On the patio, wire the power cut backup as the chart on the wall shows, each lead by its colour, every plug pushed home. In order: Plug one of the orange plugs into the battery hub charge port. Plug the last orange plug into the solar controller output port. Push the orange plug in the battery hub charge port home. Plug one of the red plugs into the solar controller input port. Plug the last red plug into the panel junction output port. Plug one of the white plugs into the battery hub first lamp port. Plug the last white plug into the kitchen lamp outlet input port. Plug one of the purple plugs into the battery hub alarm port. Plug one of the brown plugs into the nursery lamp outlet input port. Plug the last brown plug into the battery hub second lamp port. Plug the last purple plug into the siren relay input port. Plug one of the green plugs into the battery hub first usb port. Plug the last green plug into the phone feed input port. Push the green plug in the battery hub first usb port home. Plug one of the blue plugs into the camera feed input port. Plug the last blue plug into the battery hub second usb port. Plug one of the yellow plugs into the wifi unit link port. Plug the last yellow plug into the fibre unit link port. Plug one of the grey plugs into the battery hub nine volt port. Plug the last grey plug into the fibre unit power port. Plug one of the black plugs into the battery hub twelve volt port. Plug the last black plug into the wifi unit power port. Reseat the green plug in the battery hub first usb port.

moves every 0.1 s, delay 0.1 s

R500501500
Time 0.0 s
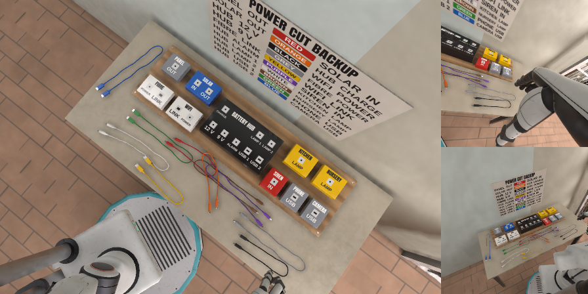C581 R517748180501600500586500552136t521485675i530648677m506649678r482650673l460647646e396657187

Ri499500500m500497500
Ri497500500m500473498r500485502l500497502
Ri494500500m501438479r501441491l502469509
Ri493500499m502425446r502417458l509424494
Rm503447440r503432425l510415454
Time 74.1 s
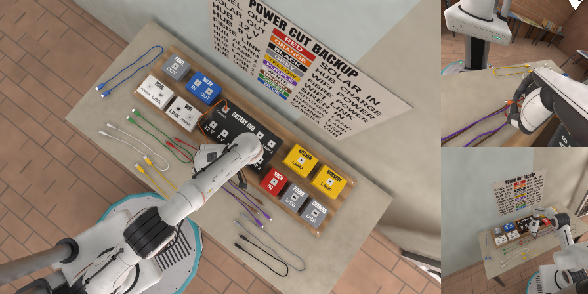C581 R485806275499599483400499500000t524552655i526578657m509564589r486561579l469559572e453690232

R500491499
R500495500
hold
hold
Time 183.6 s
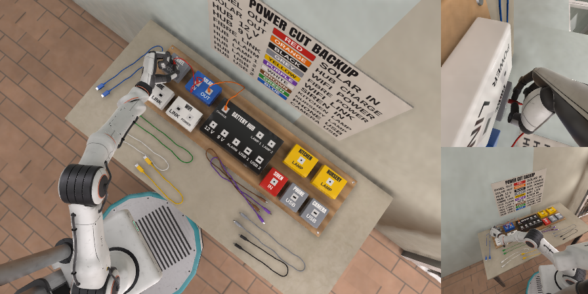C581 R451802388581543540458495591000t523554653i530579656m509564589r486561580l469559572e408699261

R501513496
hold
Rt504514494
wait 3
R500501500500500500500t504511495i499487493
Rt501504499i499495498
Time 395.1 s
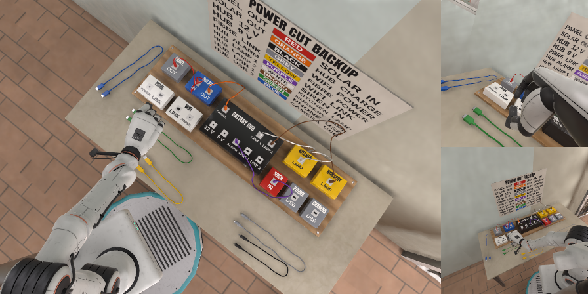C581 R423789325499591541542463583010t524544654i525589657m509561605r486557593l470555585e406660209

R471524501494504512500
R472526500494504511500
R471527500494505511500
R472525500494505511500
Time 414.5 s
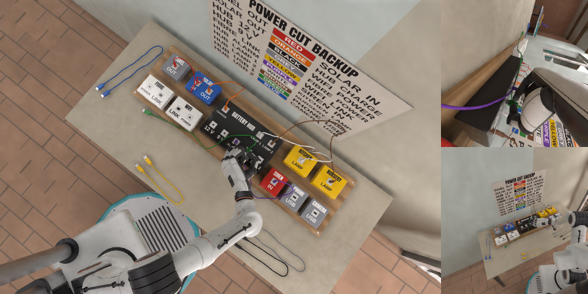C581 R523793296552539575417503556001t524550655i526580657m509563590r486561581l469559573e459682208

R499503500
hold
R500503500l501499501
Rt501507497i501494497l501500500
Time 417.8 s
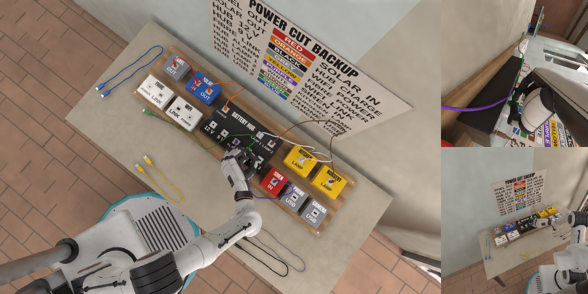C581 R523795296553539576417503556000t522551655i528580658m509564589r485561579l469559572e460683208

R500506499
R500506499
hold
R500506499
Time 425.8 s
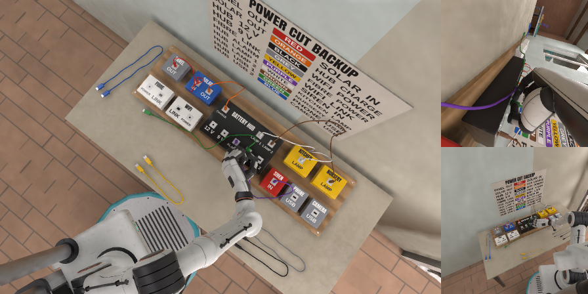C581 R523797296552539576417502556000t523553654i527581657m509564589r486561580l469559572e461684209

hold
R501504500
R501505500
R500505499
R500506499
hold
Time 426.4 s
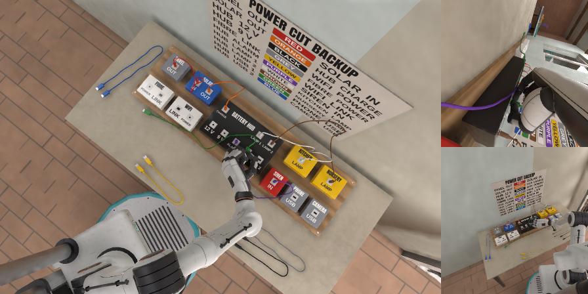C581 R523797296552539576417502556000t523553654i527581657m509564589r486561580l469559572e461684209

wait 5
R500506500
hold
hold
R501506500500500500500
R501506500501500501500
R501506500501500502500
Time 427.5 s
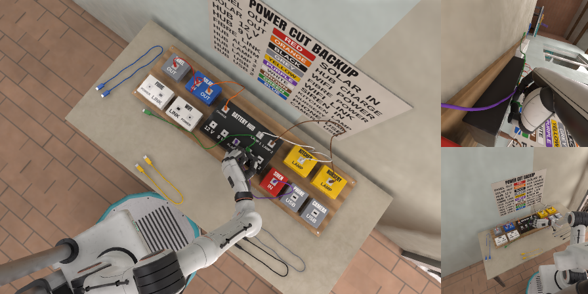C581 R523797296552539576417502556000t523554654i527581657m509564589r486561580l469559572e461684209

R501506499501500502500
R501506499502500502500
R502506500502500503500
hold
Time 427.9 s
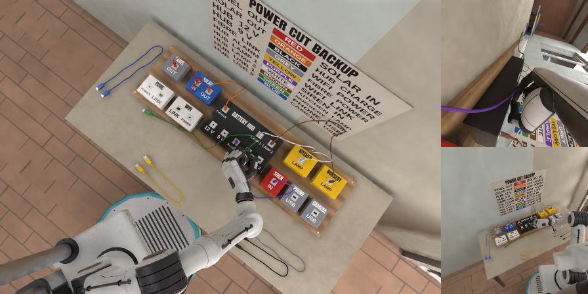C581 R523797296551538577417498556000t523554654i527581657m509564589r486561580l469559572e463685208

R501505500501500501500
hold
R501506500
hold
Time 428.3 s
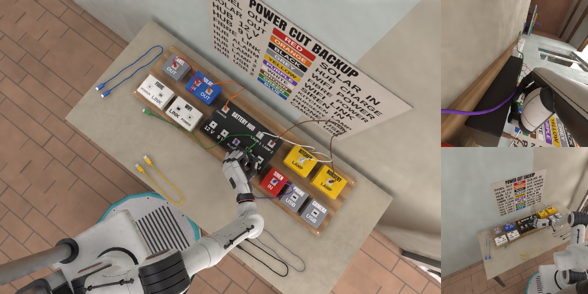C581 R523797296550538578417495556000t523553654i527581657m509564589r486561580l469559572e464686208

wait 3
R500502500t503514493i502483491
R500503500t503507496i501490494m500499505r500499502l501499502
R500502500t502497500i499501498m500499508r500497509l501498504
R501500500t502492501i499507499m500497512r500496512l501497510
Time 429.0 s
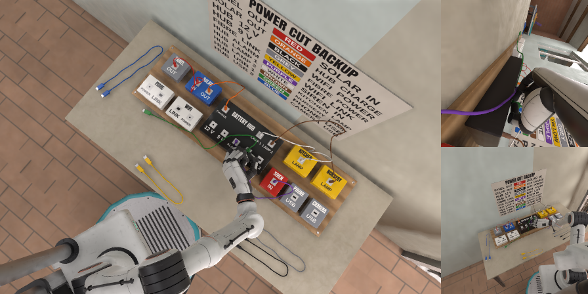C581 R523797296550538577417495556000t523553654i526581657m509563592r486560581l469559574e463686208

R501498501t501492501i498508500m499499511r500498509l501498509
R501496502t500493501i498508501r500498504l500499506
R501496504t500498500i499503500m500501503r500500502
R502497504l500500501
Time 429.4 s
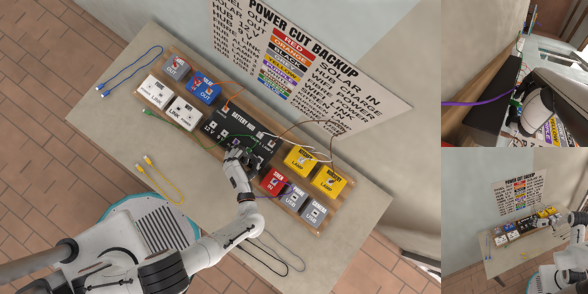C581 R524796296550539577417495556010t524544655i525590657m509561605r486557592l470556583e463686208

R502498504t500501500i500499500
R501499503
Ri500499500
Ri500499500
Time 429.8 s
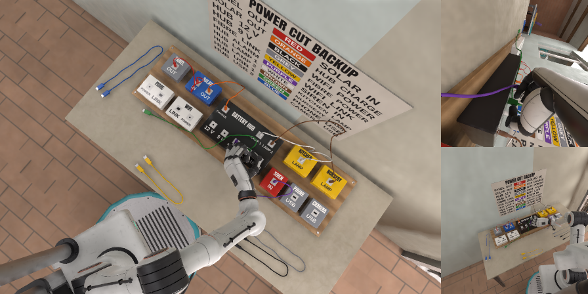C581 R525795298550539577417496556009t524545655i525589656m509562605r486557593l470556584e463686209

Ri500499500
Ri500499500
Rt500502500i500497500
R500501500t500504500i501495500
R501501500t500504500i501495500
R501500500t500504500i501495500
Rt500498500i500495500
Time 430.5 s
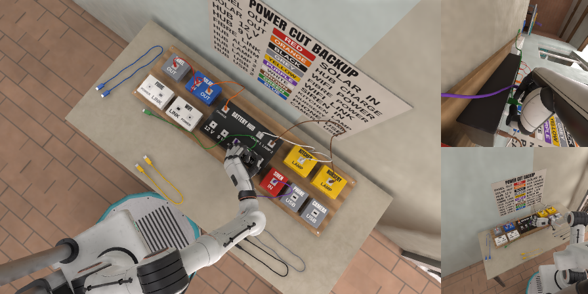C581 R525795298550538577417496556004t525548655i526584657m509562605r486557593l470556584e463686209

Rt500502498i500496498
Rt501509496i502490495m500500496r500501497l500500497
Rt502516493i503486492r500500496l501500496
Rt502516493i503485492m500500495r500500496l501501496
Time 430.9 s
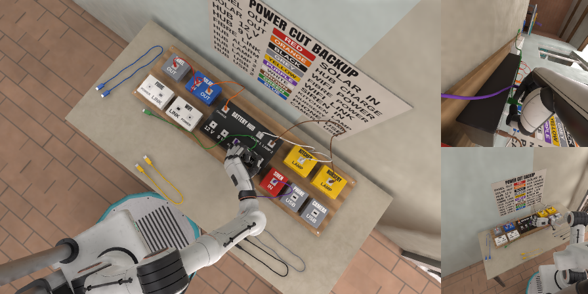C581 R525795298550538577417495556002t525549654i526582656m509562604r486557593l470556583e463686209

Rt501516493m500500495r500500496l501501496
Ri502485492r500500496
Rm500500496r500501496l500501497
Rm500500496r500501496l500501497
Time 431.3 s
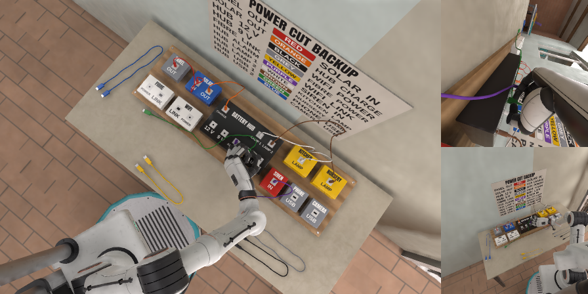C581 R525795298550538578417495556000t525551654i526581656m509562597r486557587l470557578e463686209

hold
Rm500500496r499501496l500501497
R500504499
R500507499m500501497r499501497l500501498
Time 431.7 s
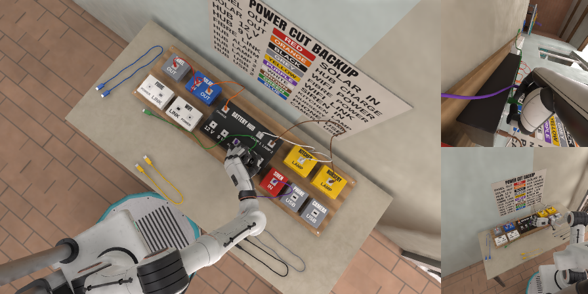C581 R525795298550538578417495556000t524551654i526581656m509562593r486558583l470558575e463686209

R500509499
R500509499i503484492m500502498r500502499
hold
R500508499
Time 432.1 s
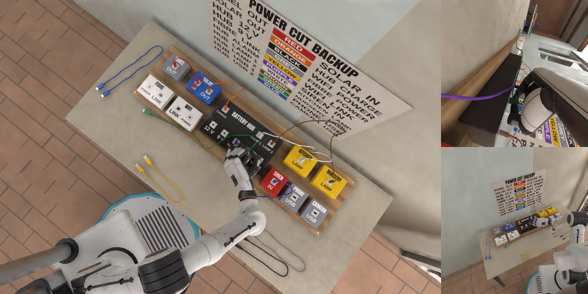C581 R525796298550538578417496556000t522551653i526582656m509564589r486560580l469559573e463686209

hold
R500508499
hold
R501509499
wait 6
R500509499
R500511499
hold
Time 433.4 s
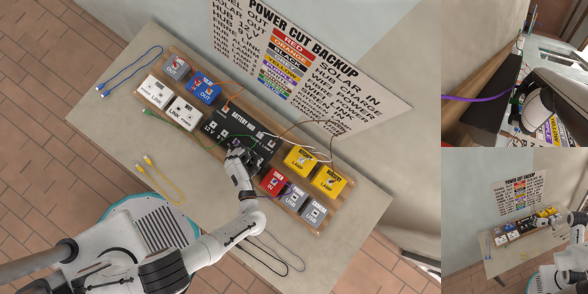C581 R525796298550538578417496556000t521552653i526582656m509564589r486560580l469559573e463687209

R500511499
hold
R500511499
R500511499
R500511499
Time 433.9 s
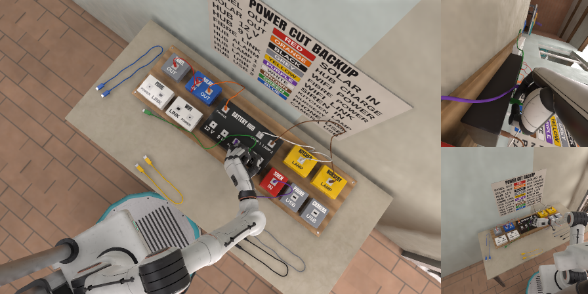C581 R525797298550538577417496556000t520552652i526582657m509564589r486560580l469559573e464687209

hold
hold
R500501500
Rt506511496i503486493m500499502r500500501l500500501
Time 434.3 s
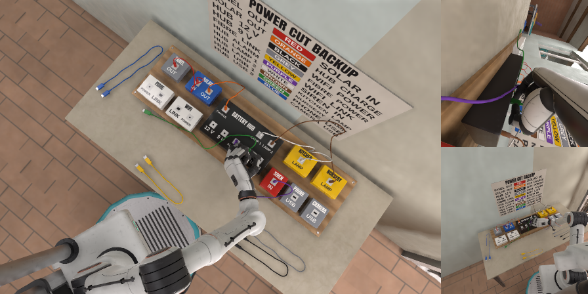C581 R525797298550539577417495556000t520552652i526582657m509564589r486560580l469559573e464687209

Rt504503499i501495497m500499507r500497504l501499502
Rt503495501i500505499m500498511r500498507l501498506
Rt503492502i499507500m500500509r500498511l501497510
Rt502492502i499507500m500500504r500499509
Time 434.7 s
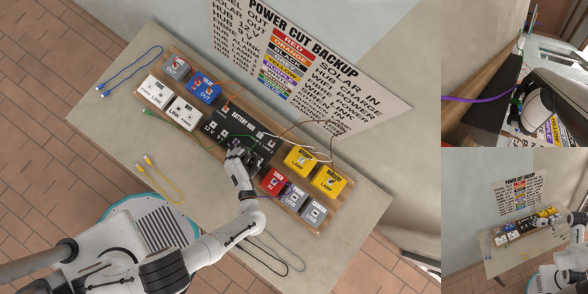C581 R525797298550539577417495556004t524549653i526585656m509562598r486558586l470557577e463687209

Rt500496501i499505500m499500503r500499506l500499505
Ri499503500m499500503
Ri499502500m500500503r500500501
R499503499m500500503
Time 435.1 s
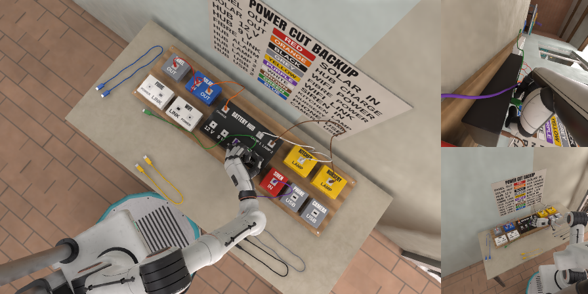C581 R525797298550538577417495556012t525543655i525591656m509562602r486557594l469556584e464687209

R499504498
R499503498i500500501m500500502
R498499497i500498500
R496497494
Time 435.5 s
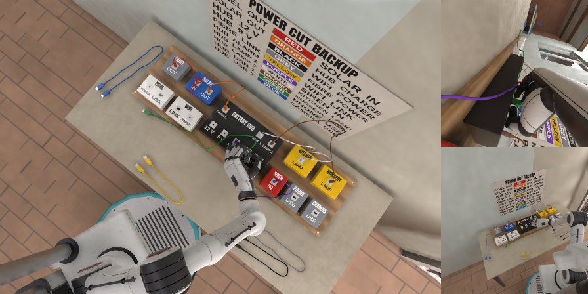C581 R525797297550538578417495556013t524543655i524592657m509562605r486557594l469556584e464687209

R494497492
R492497490
R492495489i500499500
R490493488
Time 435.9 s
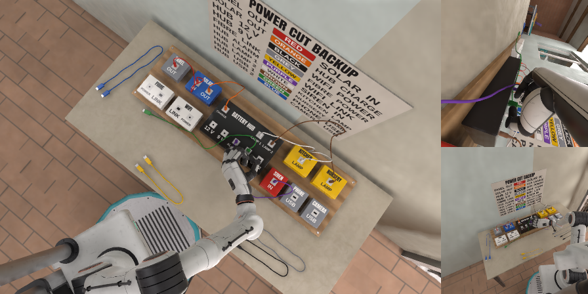C581 R522795294550538577417495556012t524543655i524591657m509562605r486557594l469556584e462685207

R489492488
R492494491
R497498496
R499501499
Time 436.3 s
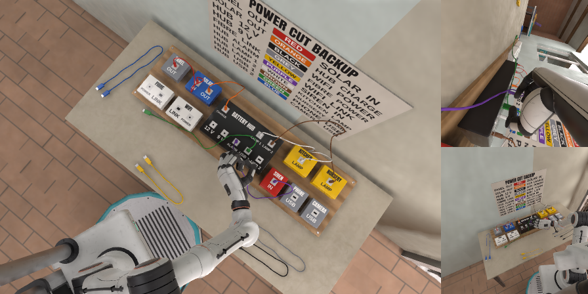C581 R519792289550538577417496556012t524543655i525591657m509562605r486557594l469556584e459680204

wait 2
R498499499500501500500t500504500i501495500
R495495499500502500500
R490489499500503500500t500504500i501495500
R485483498501503499500t500503500i500495500
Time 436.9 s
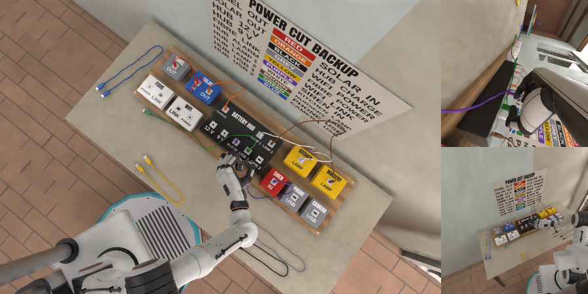C581 R518791289551538577418495557007t524546655i525587657m509562605r486557594l469556584e457679204

R479480500501504499500i500495500
R475480505501504500500t500503500i500495500
R470485511500503500500t500504500
R470492515500502501500t500504500
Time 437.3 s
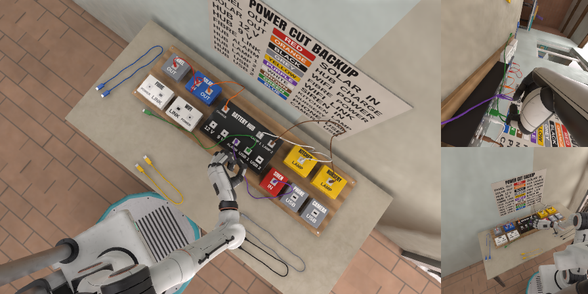C581 R510782290556537574422495562001t524549655i526581657m509562605r486557594l469556584e446671203

R467496520t500499499
R465499524500500501500t500502498i501495498m500500499r500500499l501500499
R463500525t500502500i500499500m500500501r500501500l501500500
R464500524500499501500t500503499i500497498m500500499r500500499
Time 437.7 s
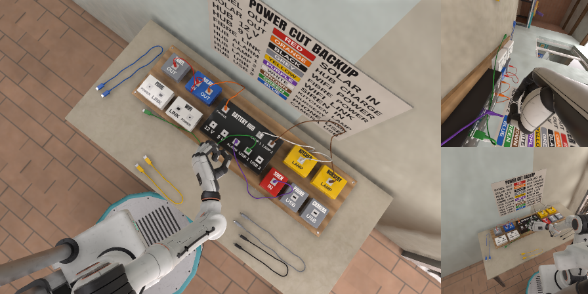C581 R496780298557539572423495564000t524551654i526579657m509562605r486557594l470556584e436666205

R465500522500498501500t501506498i501495497m500500496r500500496l500501497
R466502518500498501500t500501500i500501500m500500501r500500501l500500501
R466504517499498501500r500500502
R466506518499498501500
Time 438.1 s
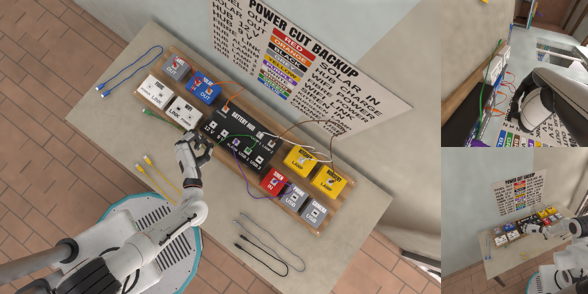C581 R480779308556540572423494563000t525556653i527576655m509561603r486557591l470556582e429664208

R465508519499497502500
R464510520498497502500t500499501
R464510520498497501500
R465509519498497501500
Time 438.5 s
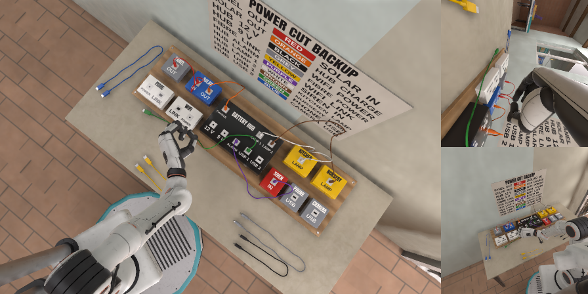C581 R465783316554543572422495562000t525555654i526579656m509562606r486557594l470556585e424664212

R466508518498497501500
R464509518498497501500
R464512519498497501500
R466516519497497501500
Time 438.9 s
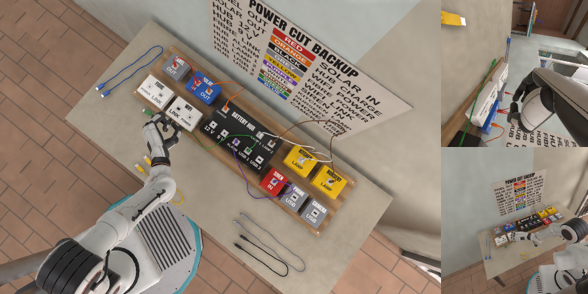C581 R449786325551547572420496560000t525554655i526579656m509562606r486557594l470556585e419664216

R469519519497497501500
R472521517497498502500
R474524518496499502500
R473526519496499501500
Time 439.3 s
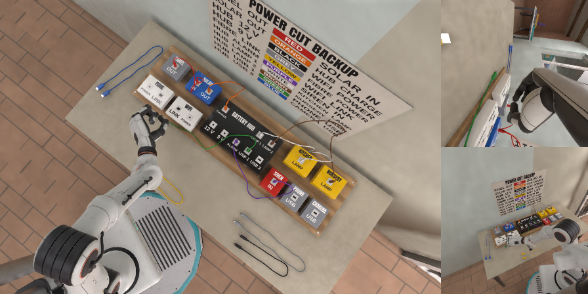C581 R436794333549551571418498558000t525554655i526579656m509562606r486557594l470556585e416667225

R474525518496499501500
R478521515497499501500
R484515511498499501500
R489511507
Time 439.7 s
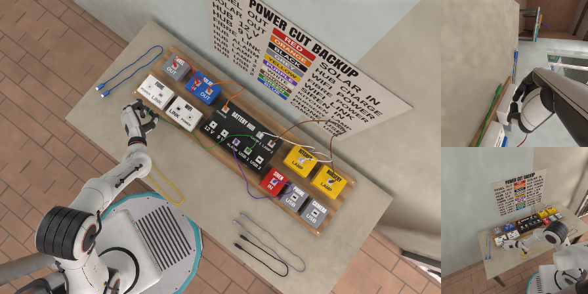C581 R425804341548556568418501557000t525554655i526579656m509562606r486557594l470556585e412672235

R495506504
R498503501
hold
hold
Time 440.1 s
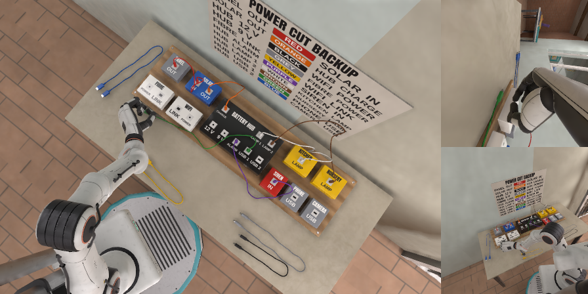C581 R421807343547557567418501557000t525554655i526579656m509562606r486557594l470556585e411674238

hold
R501501499499500500500
R501502499t500503500i500497501
R500502500t500505500i500496501
R501504501t500505500i501495500
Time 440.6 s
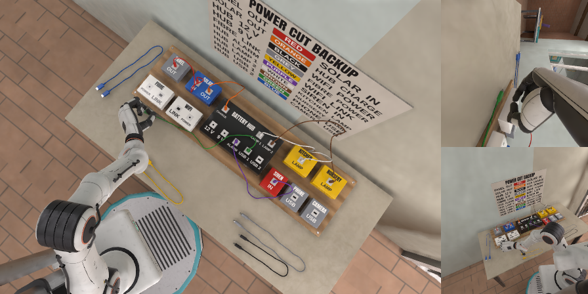C581 R422807343547557567418501557000t525555655i526579657m509562606r486557594l470556585e411674238

R502506502t500502499i500497498m500500499r500500499l500500499
R502509503t500502499i500497498m500500496r500500496l500500497
R502511503500499500500t500503498i500497498m500499495r500500496l500500496
R502511502m500500495r500500496l500500496
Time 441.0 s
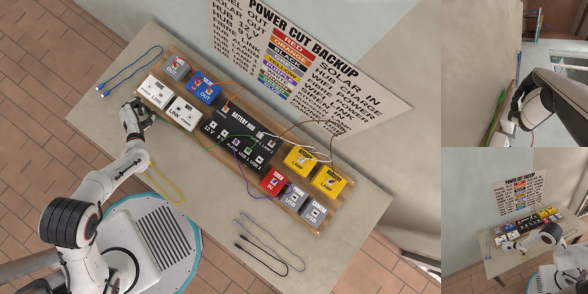C581 R422809344547557567418501557000t525558655i526576657m509562604r486557593l470556584e412676240

R502511501m500500496r500501496l500501497
R501510500t500502499m500501497l500501497
R500507500
R500505500m499500499r500501499
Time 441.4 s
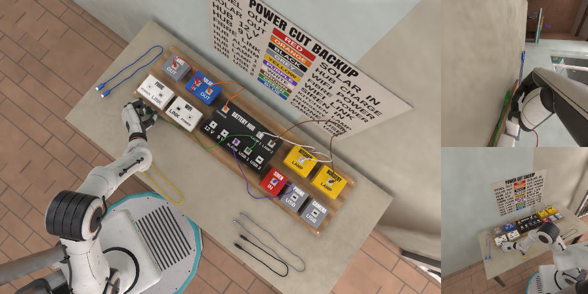C581 R423813345547557567417501556000t524558654i526576657m510562598r486558587l470557579e413679243

hold
Rm500500499
hold
R500501499
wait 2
R500502499
hold
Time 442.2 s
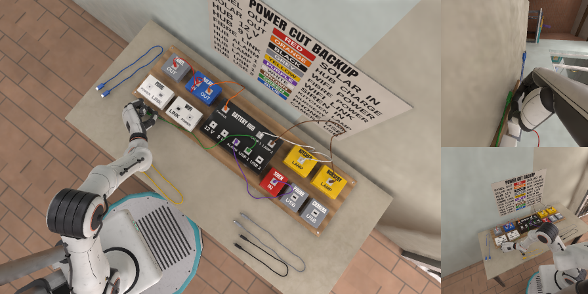C581 R423815345547557567417501556000t524558654i526576657m509562597r486559586l470557578e413680244

R500503499
hold
hold
R499502498
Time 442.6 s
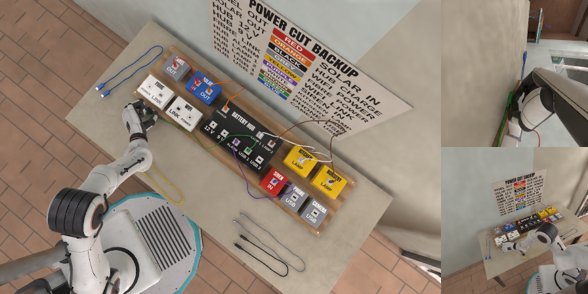C581 R423815345547557567417501556000t524558654i526576657m509562597r486559586l470557578e413680244

R498503497
R497502495
R496502494
R495502493
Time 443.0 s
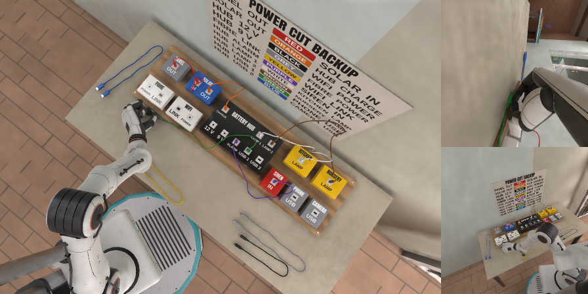C581 R422815343547557567417501556000t524558654i526576657m509562597r486559586l470557578e413680244

R494502492
R494502491
R494502491
R493502490
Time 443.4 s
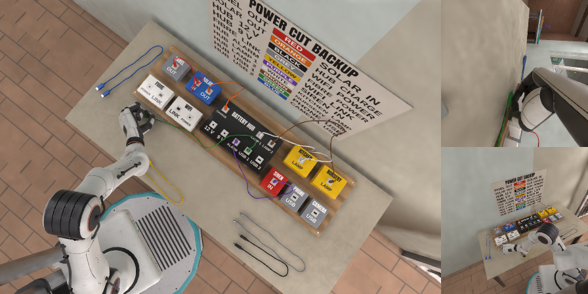C581 R419815341547557567417501556000t524558654i526576657m509562597r486559586l470557578e412679243

R493503490
R494503491
R494502492
R495502492
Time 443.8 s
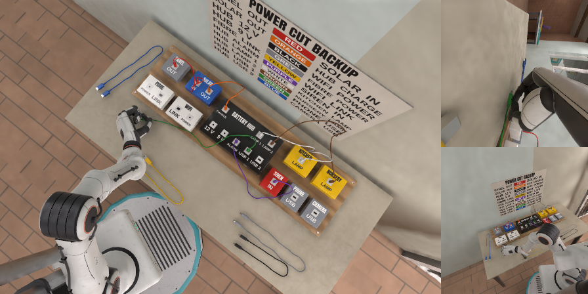C581 R417815337547557567417501556000t524558654i526576657m509562597r486559586l470557578e410678242

R497502494
hold
R499502498
hold
